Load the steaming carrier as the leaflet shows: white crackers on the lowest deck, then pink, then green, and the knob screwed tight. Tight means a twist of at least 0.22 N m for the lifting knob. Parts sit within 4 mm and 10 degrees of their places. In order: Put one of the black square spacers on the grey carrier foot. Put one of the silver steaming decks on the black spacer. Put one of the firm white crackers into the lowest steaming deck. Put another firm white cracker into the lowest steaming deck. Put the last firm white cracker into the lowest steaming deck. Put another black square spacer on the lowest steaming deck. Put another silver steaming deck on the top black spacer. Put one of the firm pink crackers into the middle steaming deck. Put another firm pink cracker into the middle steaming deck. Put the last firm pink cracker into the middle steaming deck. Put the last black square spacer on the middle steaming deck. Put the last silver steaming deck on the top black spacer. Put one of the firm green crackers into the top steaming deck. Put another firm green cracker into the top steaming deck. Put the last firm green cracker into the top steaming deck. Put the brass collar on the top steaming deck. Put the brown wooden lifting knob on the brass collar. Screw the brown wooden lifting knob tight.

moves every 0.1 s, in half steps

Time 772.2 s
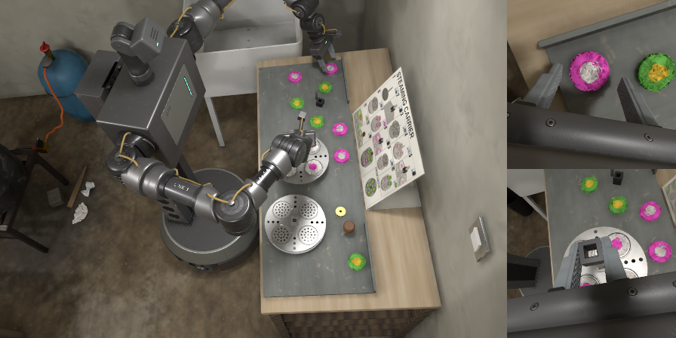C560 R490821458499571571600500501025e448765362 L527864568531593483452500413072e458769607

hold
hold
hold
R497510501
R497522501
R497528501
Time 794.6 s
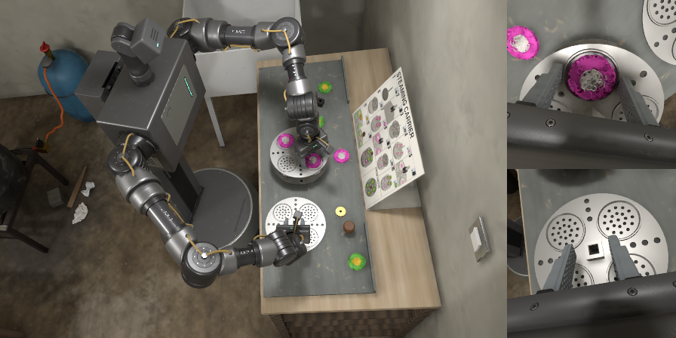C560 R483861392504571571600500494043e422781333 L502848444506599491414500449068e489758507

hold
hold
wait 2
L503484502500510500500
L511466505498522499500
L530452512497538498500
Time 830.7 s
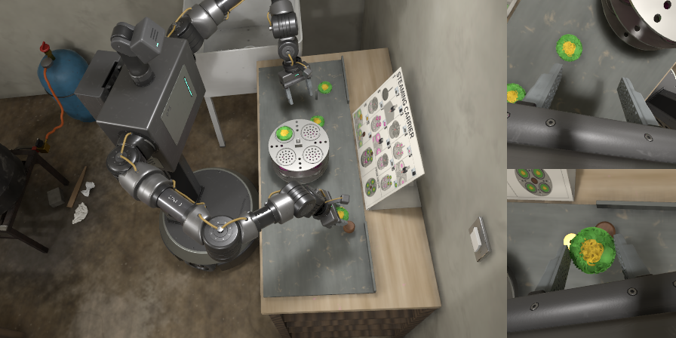C560 R521843392549586514527500404056e438772347 L496838508514593467409500459072e476753585

R459440623 L552548620501508498500
R459446623 L552550620500510500500
R455450628 L552552620500510500500e450534558
R454456630 L550554616501508498500
R455462628e543460579 L554558607501508498500
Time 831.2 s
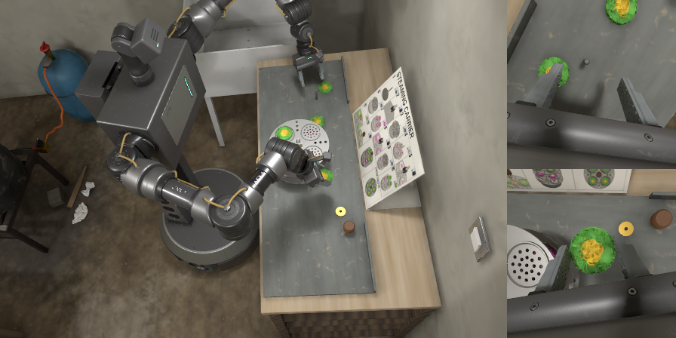C560 R510831422548586514528500404056e445764359 L508851537512593466406500466072e462763603

R459466623 L558564595501508498500
R465476605e535462581 L557564559500508500500
R471488588e525460573 L548560521502508501500
R481500557e515470552 L535538486
R490510531 L518520476501504498500
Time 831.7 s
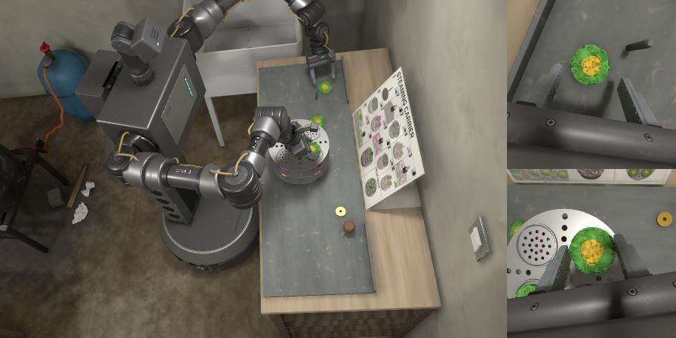C560 R503827444548587514528500404056e453755377 L520864546509593466404499472072e466768600

R495508511 L506506480
hold
hold
hold
hold
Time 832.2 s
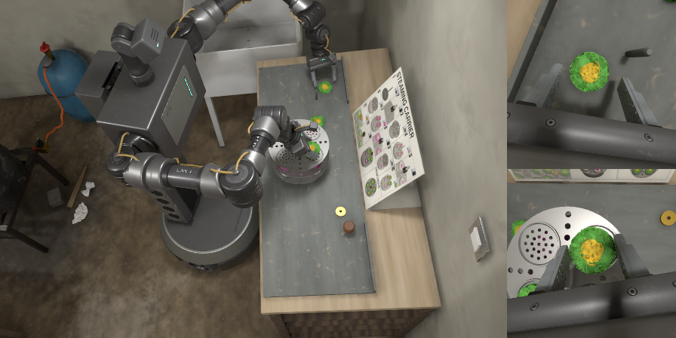C560 R502828445548587514528500404056e453755378 L520864544510593465404500473072e467769598

R500512500 L502512497
R500522500 L504526493
R501530498 L504536490
R503528499 L504534493
R501522498 L501522494
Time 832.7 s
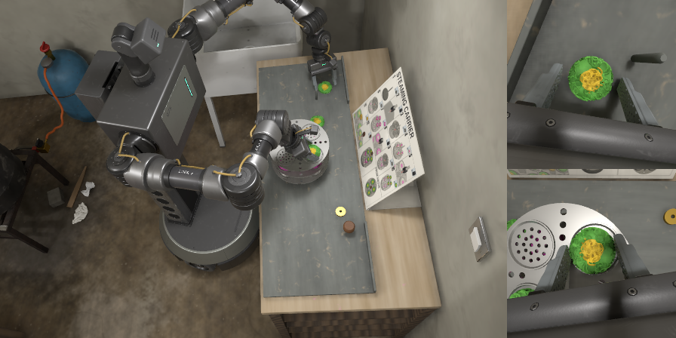C560 R503833445548587514528500404056e454759378 L521870543510593465404500473072e470772596

R501512498 L499510497
R499504497 L498502499
R498502499
L500500500
R500500500500500500515 L500500500500500500481
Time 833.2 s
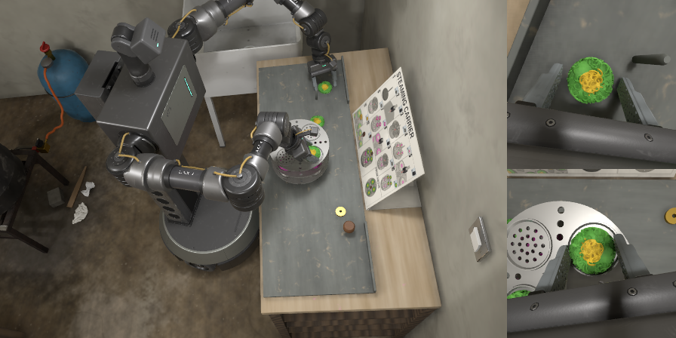C560 R503835444548587514528500404056e454760378 L521872543510593465404500473072e470773596

R500500500500500500512
hold
hold
L500500500
hold
L500500500500500500494
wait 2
R503480492500498500500 L507484493
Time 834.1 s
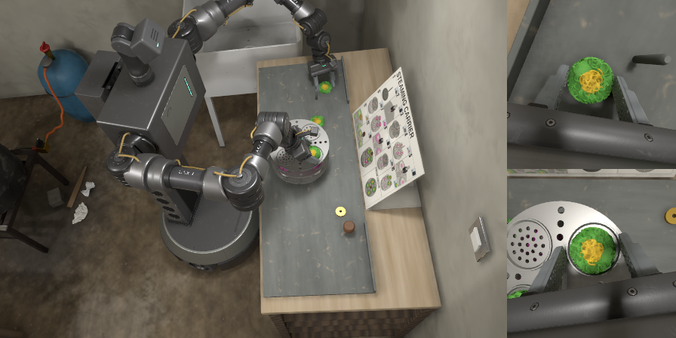C560 R503835444548587514528500404068e454760378 L521872543510593465404500473057e470773596

R509462482499494502500 L518466486
R522456453499490506500 L534442472
R536474423497488508500 L543428461
R548504398497486508500 L538416436
R554536387497486508484 L524414416e530450453
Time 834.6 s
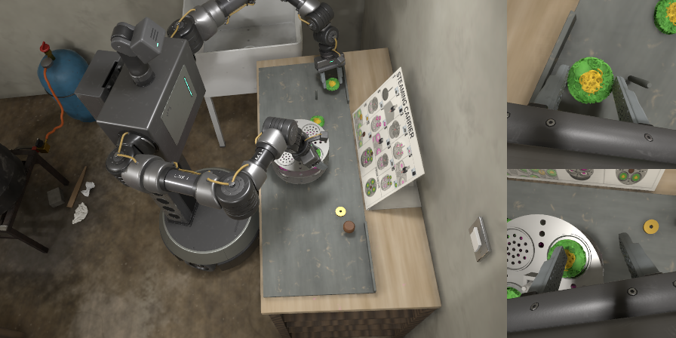C560 R509828432543589516535500406068e450757369 L528858535510593465404500473057e474767591

R550570390497486508500 L496418401
R543594402497486508500 L472426398
R535606414496486507500 L453434395
R532610426496486507500e503556499 L444442397500500500500
R526602443497488505500 L437444397
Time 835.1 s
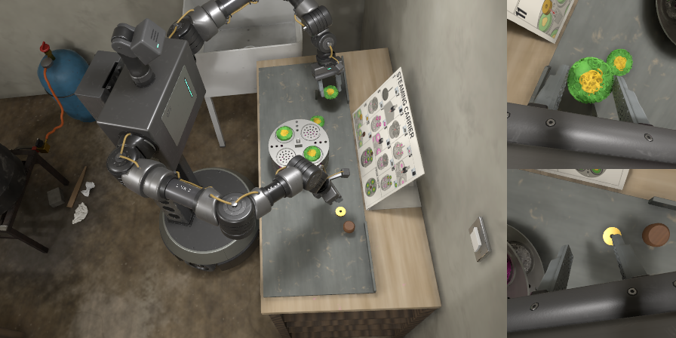C560 R520850409534592518546500411052e448770362 L522841511510593466404501472057e479757581

R519588458497488505500 L431444395e519460451
R511562474 L424446396e522456443
R506538487497496501500 L422454399e521460436
R499520497 L424466398e523470425
R499508502 L435476396e524474413
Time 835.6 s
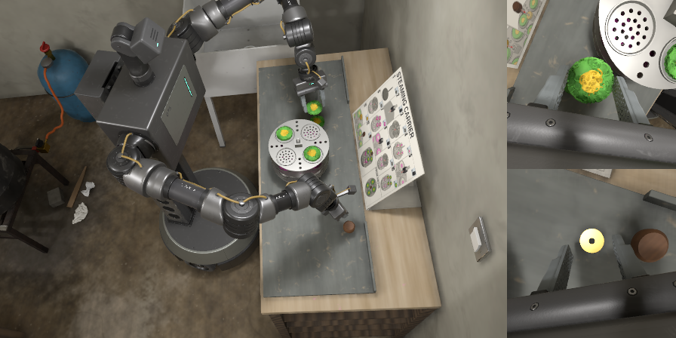C560 R523864402531593519552500414052e449777365 L505829486510593466404501472057e484748567

R500500500500500500500 L463488401
L489496415
L505502439
L509502463
L506500483
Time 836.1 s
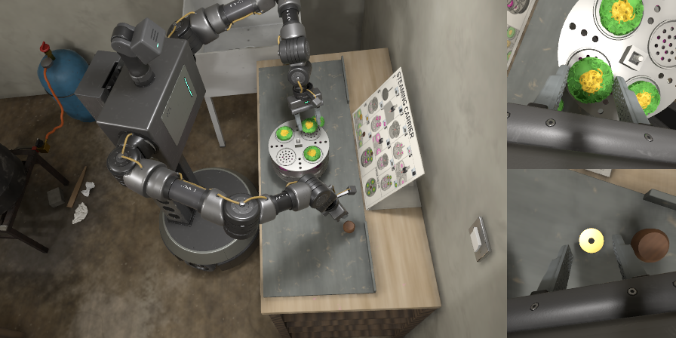C560 R523865402531593519552500414052e449777365 L501828468510594466404500473057e489746550

hold
hold
hold
L501512498
L501524498
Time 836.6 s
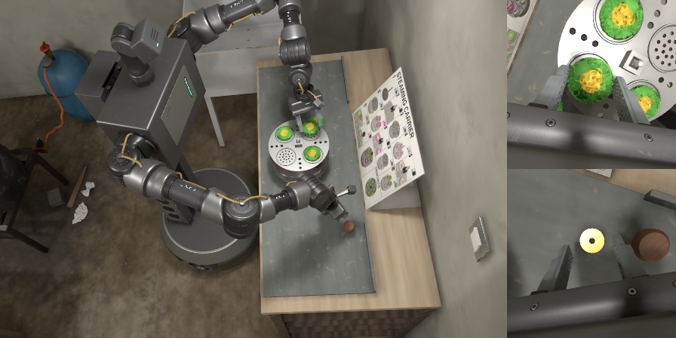C560 R523864402531593519552500414052e449777365 L502829466510593466404500473057e489746549

L501530498
L501528498
L500520500
L500514500500500500514
L500506500500500500511
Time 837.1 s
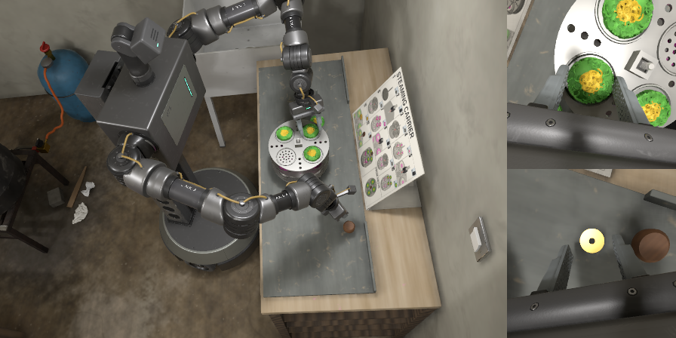C560 R523864402531593519552500414052e449777365 L502835466510593466404500472057e490750548

hold
hold
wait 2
L501482506
L504466517
L511464547
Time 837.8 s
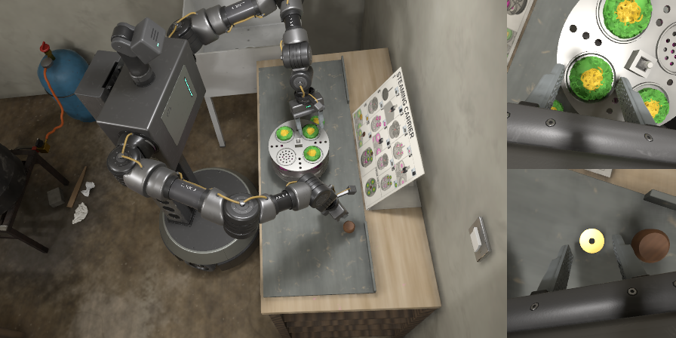C560 R523864402531593519552500414052e449777365 L502832467510593466404500472068e489749550

L515480578500500500504
L522504604e475502593
L524526612
L519560597
L514588575
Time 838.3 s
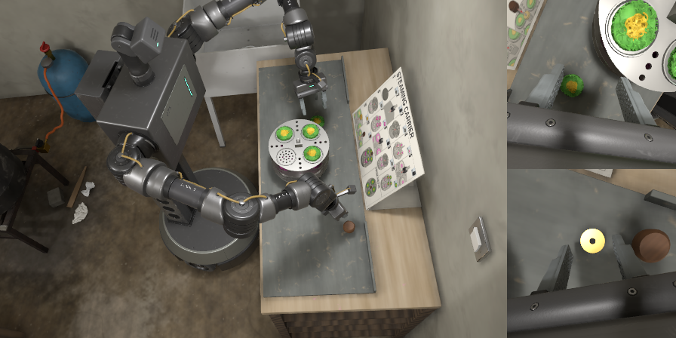C560 R523864403531593518552500414052e449777365 L507834490510593465404500472068e484751570

L512610560
L513616551
L511602540
L505584529e499546509
L502556515
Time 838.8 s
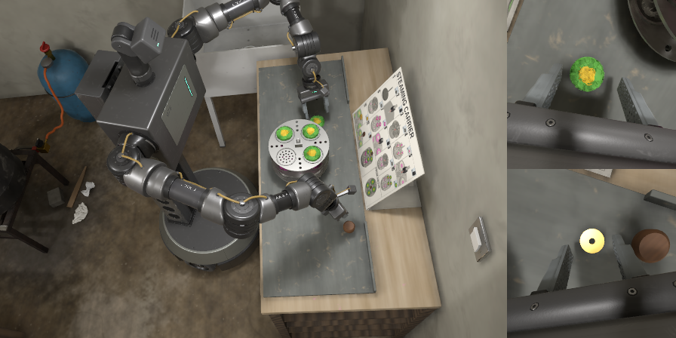C560 R523864403531593519552500414052e449777365 L509858500510593466404500473072e483767577

L501534506
L500516500
L500506500
hold
hold
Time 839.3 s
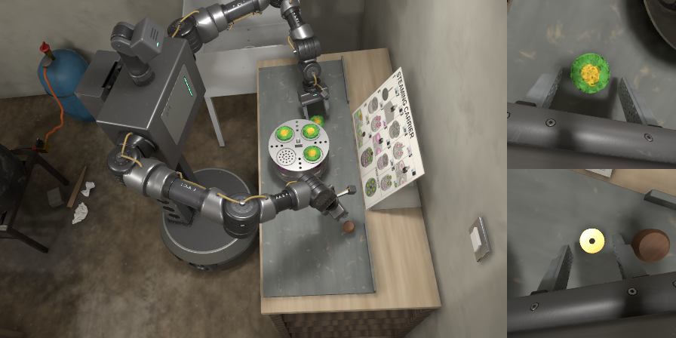C560 R523864403531593519552500414052e449777365 L510864502510593466404500472072e483770577

hold
L500512496
L503526492
L503536492
L504534493
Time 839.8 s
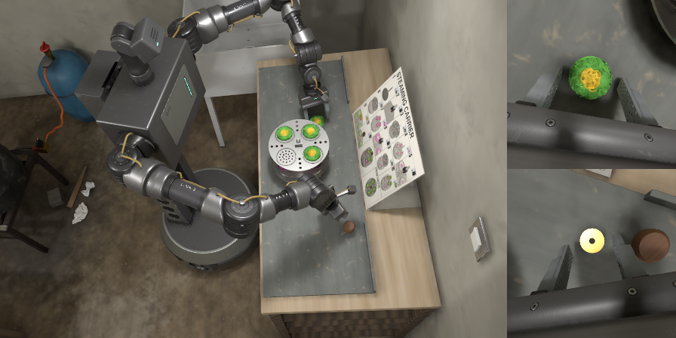C560 R523864403531593519552500414052e449777365 L510868501510593466404500472072e484772575

L502526497
L499512497
hold
L498500499
hold
L500500500500500500481
hold
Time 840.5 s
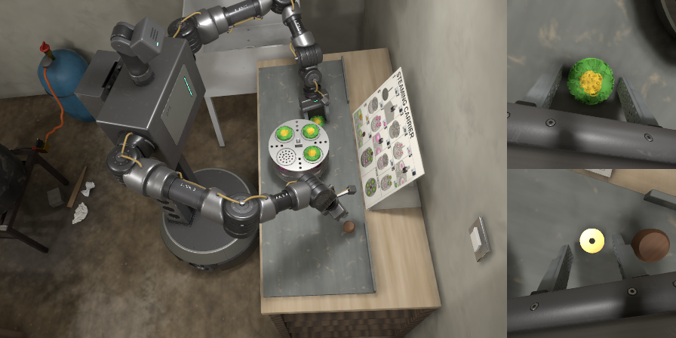C560 R523864402531593519552500414052e449777365 L510872500510593466404500472072e484775574

L500500500
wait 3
L500500500500500500494
hold
hold
L498480499
L498456499
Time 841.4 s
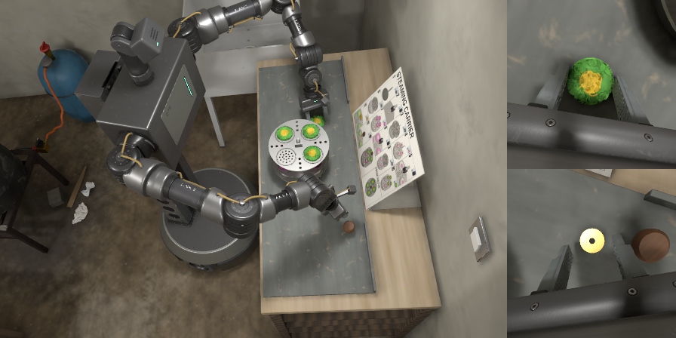C560 R523864403531593519552500414052e449777365 L510871500510593466404500472057e484774574

L497424498
L493402496
L494382491e491424506
L492370483e491416499
L486370470e492416486
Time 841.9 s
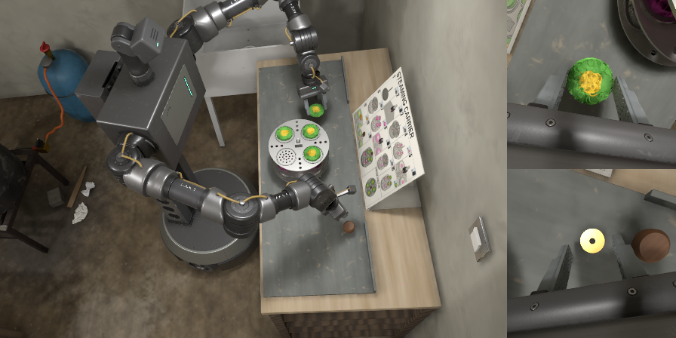C560 R523864403531593519552500414052e449777365 L509850499511593465404501472057e482760577

L479372454
L466394434
L453414414
L442440397
L437456385e521452395
